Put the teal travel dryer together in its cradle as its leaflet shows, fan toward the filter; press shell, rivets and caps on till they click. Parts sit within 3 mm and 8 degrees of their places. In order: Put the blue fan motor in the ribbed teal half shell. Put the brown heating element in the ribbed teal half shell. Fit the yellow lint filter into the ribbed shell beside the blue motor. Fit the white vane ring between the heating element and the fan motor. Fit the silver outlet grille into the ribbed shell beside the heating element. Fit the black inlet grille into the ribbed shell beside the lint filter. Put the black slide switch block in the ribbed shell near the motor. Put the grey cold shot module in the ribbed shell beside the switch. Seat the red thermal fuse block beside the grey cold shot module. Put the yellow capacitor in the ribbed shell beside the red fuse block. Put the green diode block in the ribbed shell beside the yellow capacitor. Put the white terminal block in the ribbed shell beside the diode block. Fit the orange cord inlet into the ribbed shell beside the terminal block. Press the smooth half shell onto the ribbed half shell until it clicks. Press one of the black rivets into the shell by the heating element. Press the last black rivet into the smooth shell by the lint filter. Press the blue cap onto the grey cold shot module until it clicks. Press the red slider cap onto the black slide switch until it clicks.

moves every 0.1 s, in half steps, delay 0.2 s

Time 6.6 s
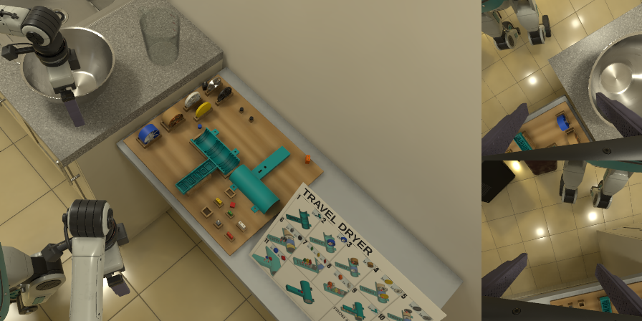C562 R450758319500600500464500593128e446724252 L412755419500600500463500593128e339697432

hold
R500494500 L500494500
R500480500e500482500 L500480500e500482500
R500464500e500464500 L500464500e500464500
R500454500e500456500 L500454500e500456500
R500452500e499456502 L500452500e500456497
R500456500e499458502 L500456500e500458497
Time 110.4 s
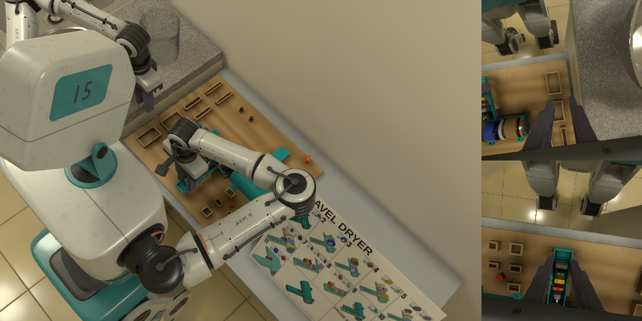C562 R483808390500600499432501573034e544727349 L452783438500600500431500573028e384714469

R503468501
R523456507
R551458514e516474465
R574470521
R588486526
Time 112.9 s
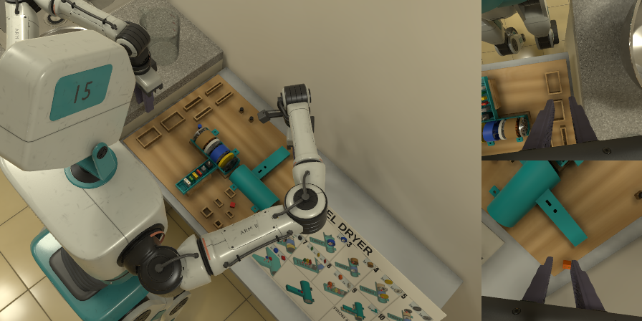C562 R565799413520598498510500599034e549725340 L452783438500600500431500573028e384714469

R512526504
hold
hold
hold
hold
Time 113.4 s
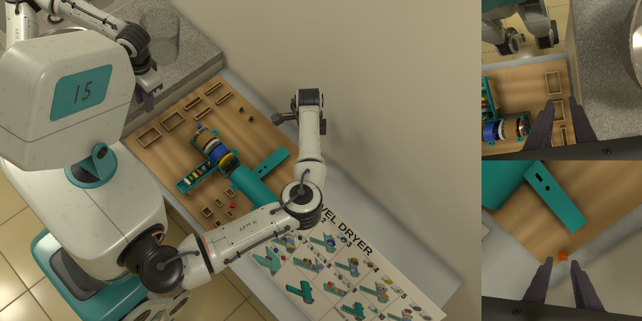C562 R573806416521598498510500599034e548729344 L452783438500600500431500573028e384714469

Re498488501
Re494472506
R498500501e492468510
Re491470508
Re489468509
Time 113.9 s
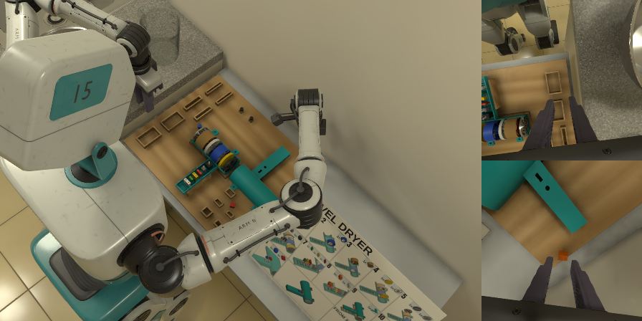C562 R573806415521598498510500599034e547726344 L452783438500600500431500573028e384714469

Re489472509
hold
hold
R500502500
R500512500
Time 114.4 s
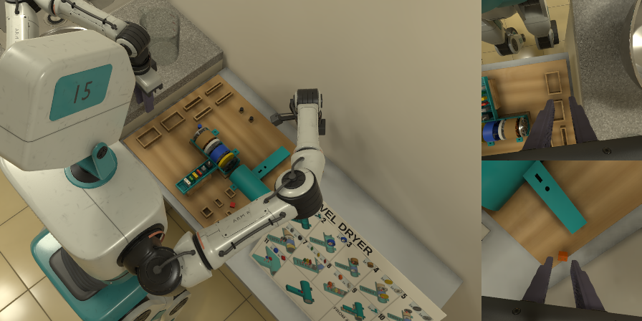C562 R572806415521598498510500599034e545720346 L452784438500600500431500573028e384714469

R501524502501498502500
R499528503
R499526503500498500500
R499522503
R501516502
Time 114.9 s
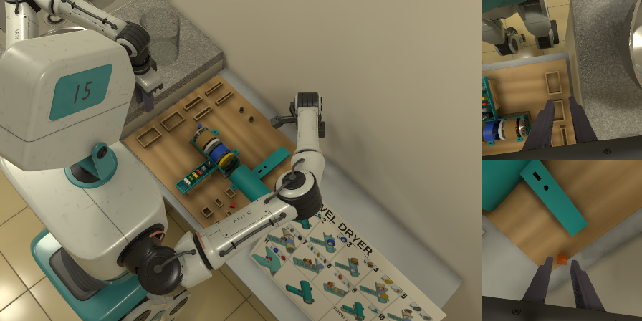C562 R572810416520598498509500600034e545722346 L452783438500600500431500573028e384714469

R500508500
hold
hold
hold
R500500500500500500466
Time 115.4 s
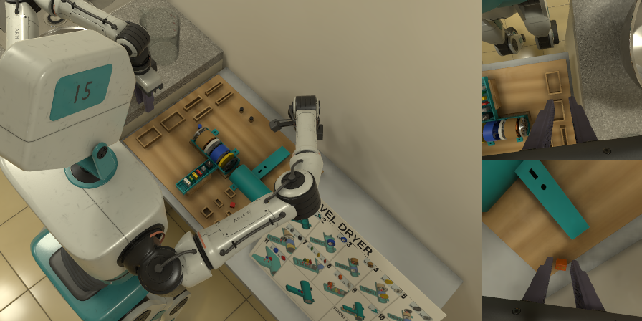C562 R572814416520598498509500600034e545724347 L452783438500600500431500573028e384714469

hold
hold
hold
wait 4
R500478500
R497454499
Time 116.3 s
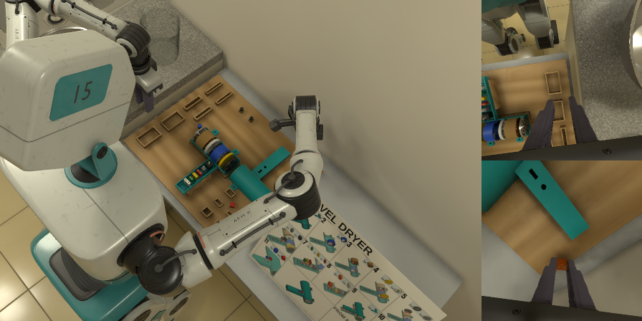C562 R572814416520598498509500600019e545724347 L452783438500600500431500573028e384714469

R486434497e497456488
R471428492e495448484
R447436486
R423454481498498501500
R415476479498492501500
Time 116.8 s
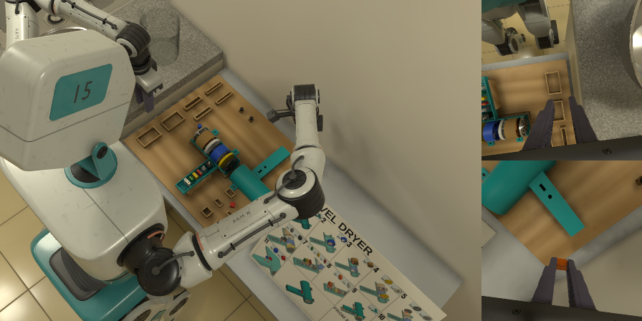C562 R568799415521598499509499600019e545715344 L452784438500600500431500573028e384714469

R416492481498484501500
R421500482499476503500
R427500484499470503500
R428500485499466503500
R428500485498464501500e496484493
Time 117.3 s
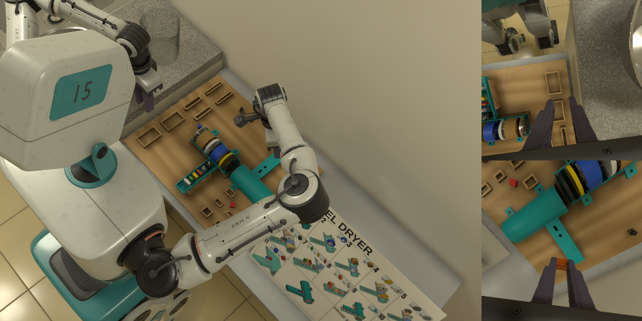C562 R545794410521598501494500600019e544707339 L452783438500600500431500573028e384714469

R431500486500464500500e494482494
R430500484501466502500e495488496
R428500485499466503500e496492498
R428500485498464501500e495492503
R428502485498464501500e494492506
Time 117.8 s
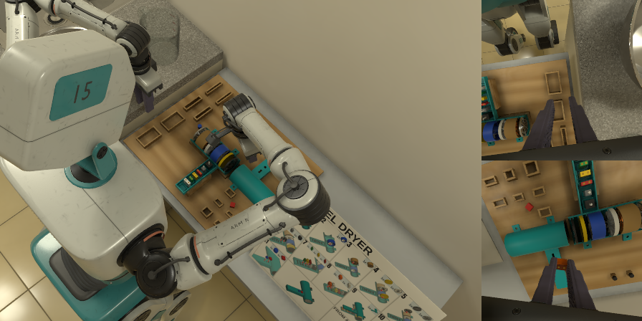C562 R526794406519598508461499592019e543702336 L452784438500600500431500573028e384714469

R428500485499466503500
R430500484499466503500
R427500484500468500500
R419500482500478500500
R412500479498488501500
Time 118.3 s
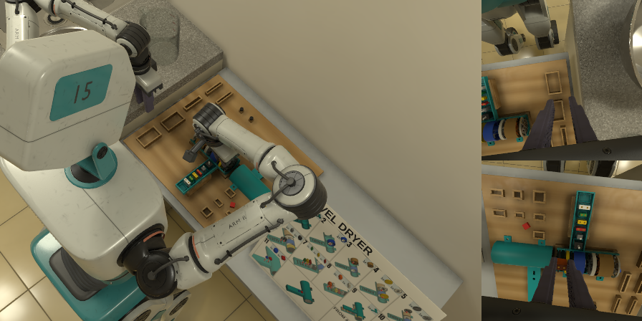C562 R506794401514598513433500574019e541701338 L452783438500600500431500573028e384714469

R415504479e465482542
R426508482e464484541
R448516487501500502500
R470520493
R486514497
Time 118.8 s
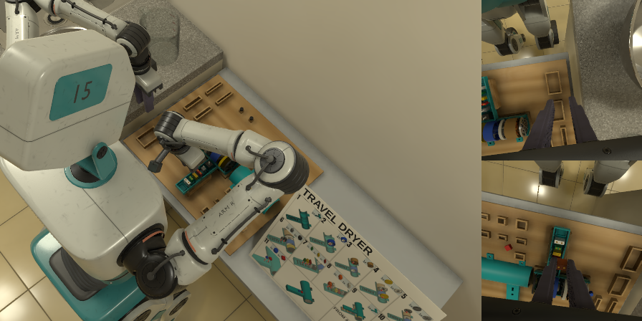C562 R484795396513598514427500569019e533697349 L452783438500600500431500573028e384714469

hold
hold
hold
B496500495
B487500484
B479501473
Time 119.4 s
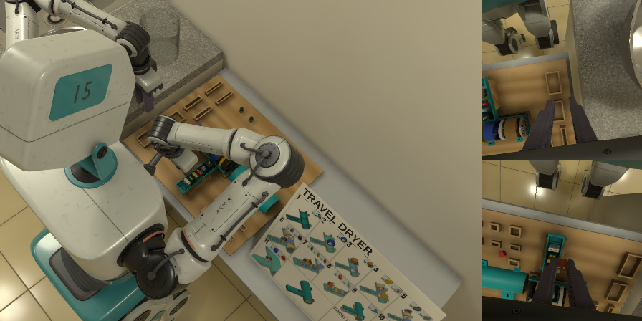C562 R482798396513598514427500569019e531698352 L452783438500600500431500573028e384714469

R500498496 B480501474
B489500486
R502502503
hold
hold
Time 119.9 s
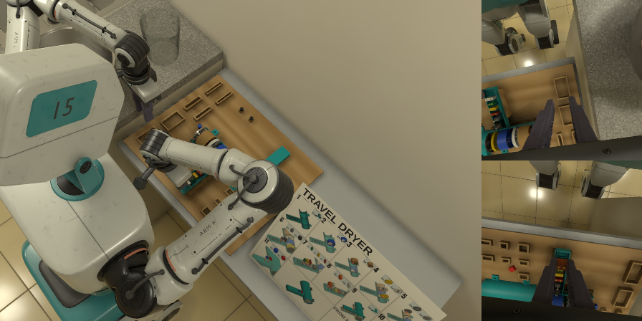C562 R479798386514598514432499574019e525697339 L452783430500600500436500577028e387714466

hold
hold
hold
R500518500
R500534500
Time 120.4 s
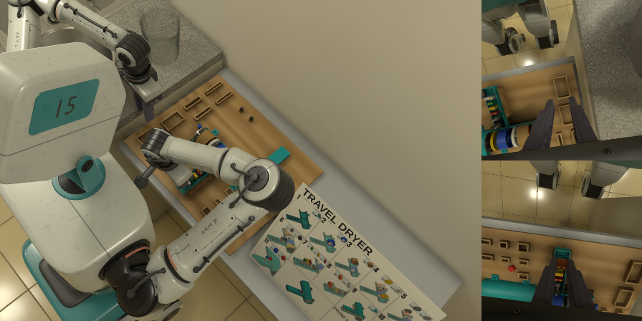C562 R480798386514598513432500573019e525698340 L453783431500600500436500577028e387714466

R500536503
R500530503
R500516500
hold
R500500500
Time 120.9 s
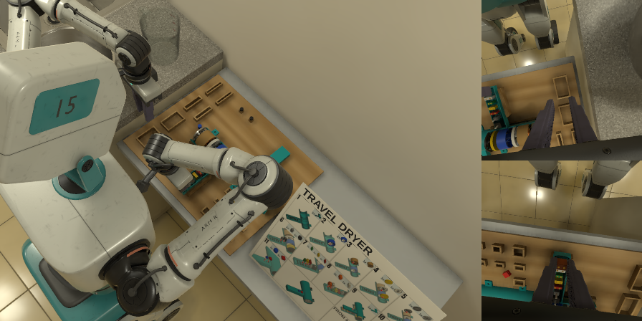C562 R480805387514598513432500573019e525701343 L453783431500600500436500577028e387714466

hold
hold
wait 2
R501502502499502498500
R501504502
R500506500500500500500
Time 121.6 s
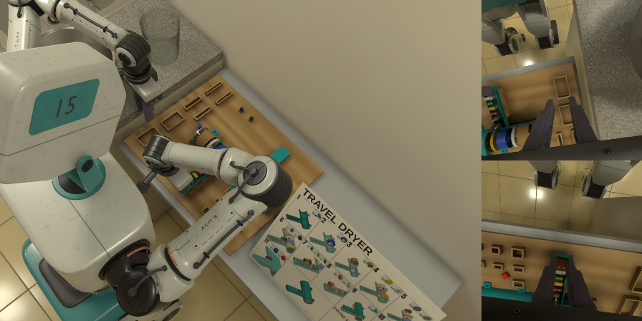C562 R480806387514598513432500574019e525702343 L453783431500600500436500577028e387714466

R500508500
R502510499
R500508500
hold
hold
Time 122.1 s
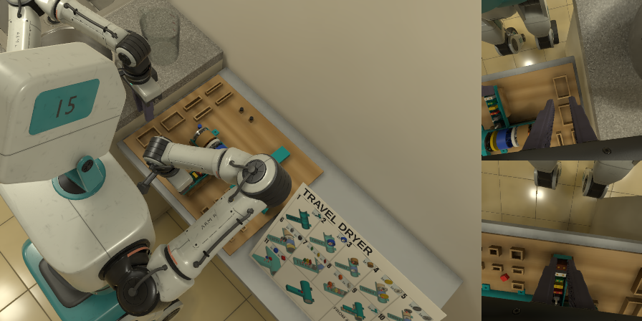C562 R480808387514598513433500574019e525703344 L453783431500600500436500577028e387714466

hold
R500500500500500500540
R500500500500500500540
R500500500500500500540
R500500500500500500540
R500500500500500500540
R500500500500500500540
hold
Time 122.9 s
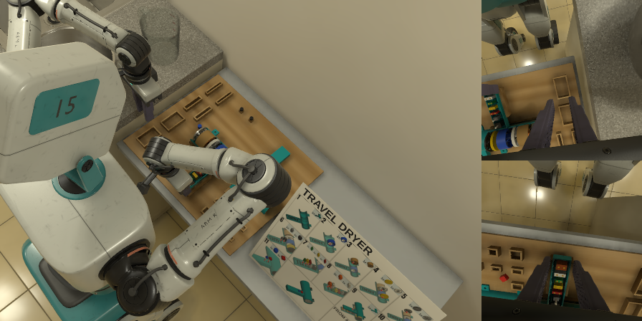C562 R480808387514598513432500574053e525703345 L453783431500600500436500577028e387714466

hold
hold
hold
R503488500
R506468501
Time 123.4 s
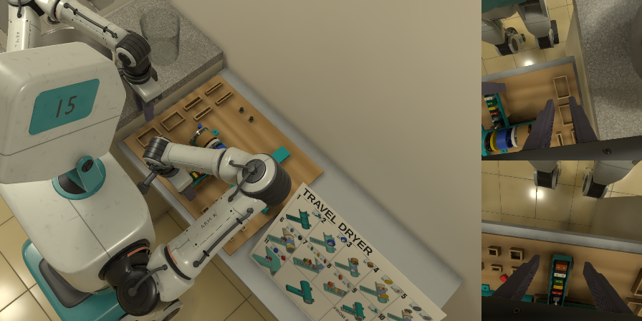C562 R480808387514598513432500574082e525703345 L453783431500600500436500577028e387714466

R524456500
R556460502
R570472505500506500500
R561488503498516501500e519496462
R544498500497526502500
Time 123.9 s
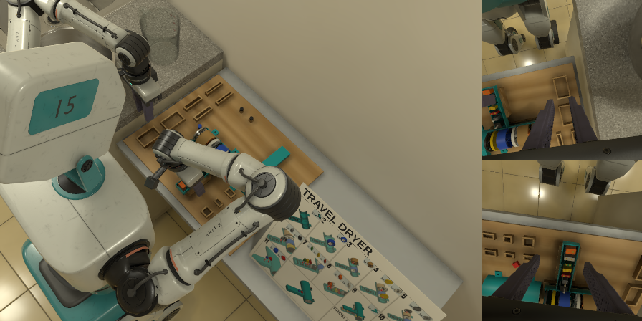C562 R488799387514598513433500574082e529700337 L453783431500600500436500577028e387714466

R532500500497532502500
R527500500497534502500
R524500500498534504500
R523502498498534504500
R524502500500534503500
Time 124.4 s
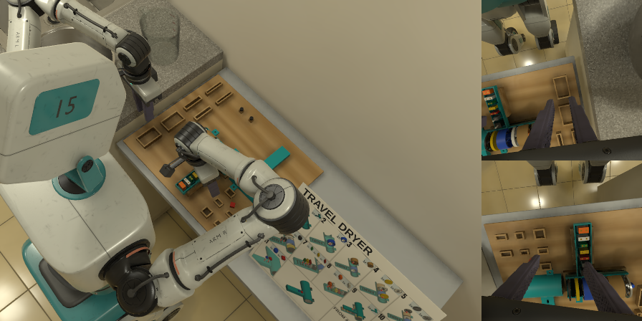C562 R499798388514599507455500589082e532700331 L453783431500600500436500577028e387714466

R523500501500536503500
R523500501500534503500
R524500500501534504500e503498493
R524500500499534506500
R524500500501534504500
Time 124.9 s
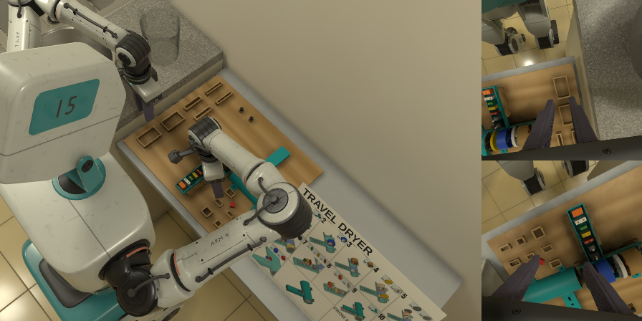C562 R505799388512599502487500599082e534701329 L453783431500600500436500577028e387714466

R522502499501534504500
R523500501501534504500
R524500503500534503500
R524500503500534503500
R523500501502534503500
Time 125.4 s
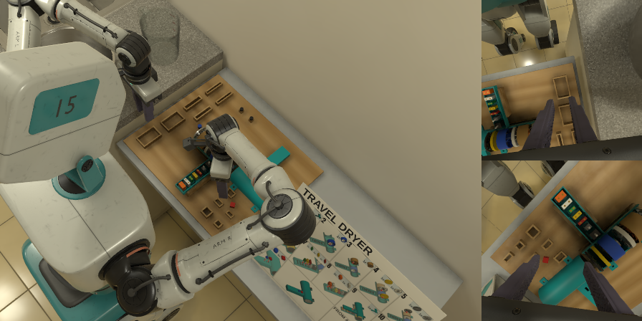C562 R512799388507600498520500598082e536702326 L453783431500600500436500577028e387714466

R523500501503534505500
R524500503502534503500
R524500503502534503500e500496493
R523500501502534503500
R523498501502534503500
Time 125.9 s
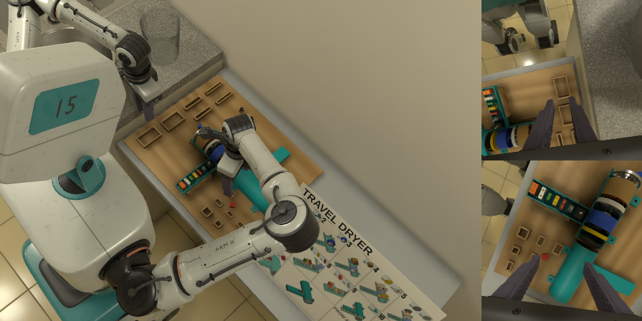C562 R518799388503600498551500586082e537703324 L453783431500600500436500577028e387714466

R524500503502534503500
R535506505502526503500
R554516503503512500500
R556526502502504499500
R536534502
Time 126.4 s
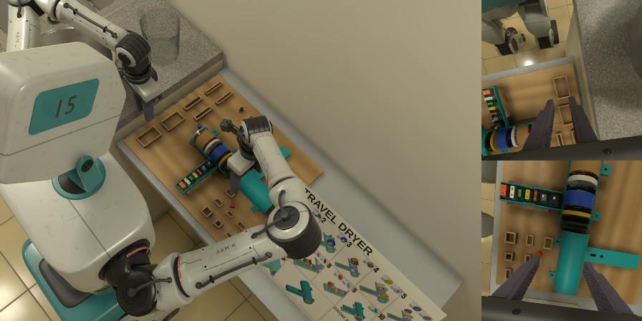C562 R526799389500600500573500569082e538704321 L453783431500600500436500577028e387714466

R514528502
hold
hold
hold
R500518500
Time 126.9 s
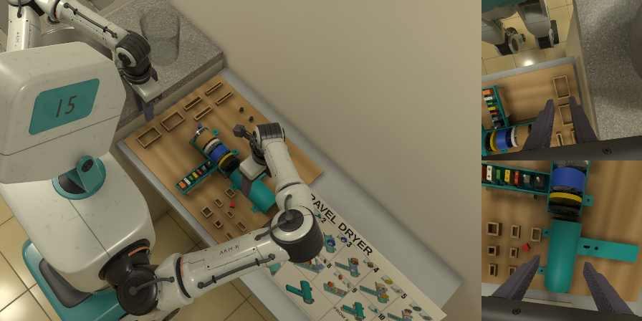C562 R533805389500600500573500568082e540709321 L453783431500600500436500577028e387714466

R500536500
R500544500
R501540502500502500500
R498532501
R500524500
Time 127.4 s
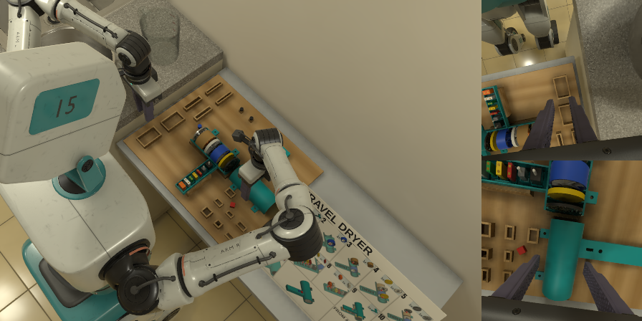C562 R533813389500600500573500568082e541712322 L453783431500600500436500577028e387714466

Re498498504
hold
hold
hold
R500500500500500500460
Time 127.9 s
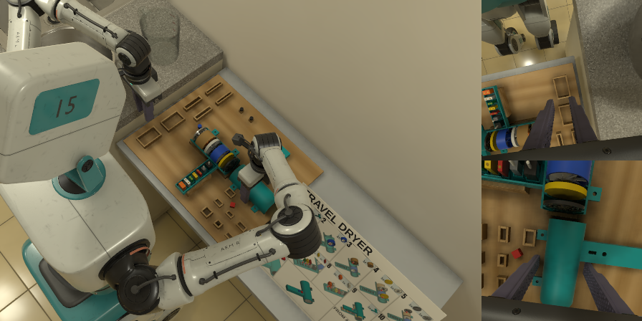C562 R533817389500600500574500567082e541714324 L453783431500600500436500577028e387714466

R500500500500500500460
R500500500500500500460
hold
R500502500500500500460
R500502500500500500490
R500500500500500500490
R500500500500500500490
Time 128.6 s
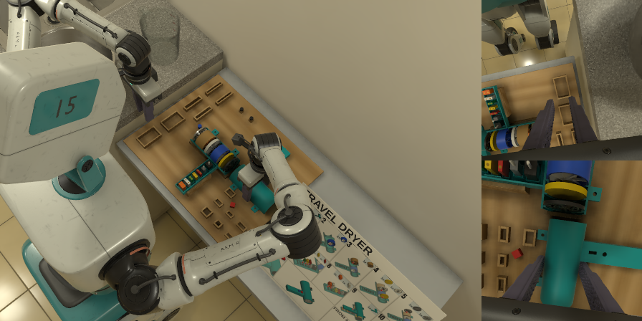C562 R533817389500600500574500567065e541714324 L453783431500600500436500577028e387714466

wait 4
R500478500
R498452501
R497426502
R496418505498502501500
R491440509498514501500
R486472512500528500500
